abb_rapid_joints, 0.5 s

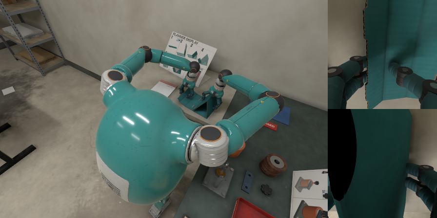R joints 96 42 -88 84 -80 69 -32, 506 -64 909, 0 14 -99, 1 -99 -14, 70, tips 0 -48 144, 12 39 146, -12 38 147. L joints 89 42 -80 87 -93 85 -26, 490 113 890, -1 9 -100, 0 -100 -9, 16, tips 0 17 145, 12 -16 147, -12 -16 147. Torso joints 480. Base. Camera -276 -271 1633, 55 41 -73, 63 -78 4
T_ROB_R: MoveAbsJ [96.2,42.4,-88.3,84.1,-79.8,68.8,-31.5], vmax, fine, tool0;
T_ROB_R: g_MoveTo 70.0;
T_ROB_R: Set_thumb [0.0,-48.5,144.4];
T_ROB_R: Set_index [11.5,38.7,146.4];
T_ROB_R: Set_middle [-11.5,38.5,146.5];
T_ROB_L: MoveAbsJ [88.9,42.0,-80.5,87.2,-93.4,84.8,-26.4], vmax, fine, tool0;
T_ROB_L: g_MoveTo 15.9;
T_ROB_L: Set_thumb [0.0,17.0,145.1];
T_ROB_L: Set_index [11.5,-15.8,146.7];
T_ROB_L: Set_middle [-11.5,-16.2,146.5];
Set_torso [480.0];
Set_base [0.0,0.0,0.0];

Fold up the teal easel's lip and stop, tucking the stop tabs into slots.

T_ROB_R: MoveAbsJ [95.2,41.4,-89.0,83.2,-80.3,68.0,-31.8], vmax, fine, tool0;
T_ROB_R: g_MoveTo 55.0;
T_ROB_R: Set_thumb [0.0,-5.5,134.4];
T_ROB_R: Set_index [11.5,0.9,137.3];
T_ROB_R: Set_middle [-11.5,1.6,138.2];
T_ROB_L: MoveAbsJ [93.1,31.4,-86.8,78.7,-96.6,93.7,-23.3], vmax, fine, tool0;
T_ROB_L: g_MoveTo 0.9;
T_ROB_L: Set_thumb [0.0,12.8,143.6];
T_ROB_L: Set_index [11.5,-12.5,145.4];
T_ROB_L: Set_middle [-11.5,-12.6,145.4];
Set_torso [478.1];
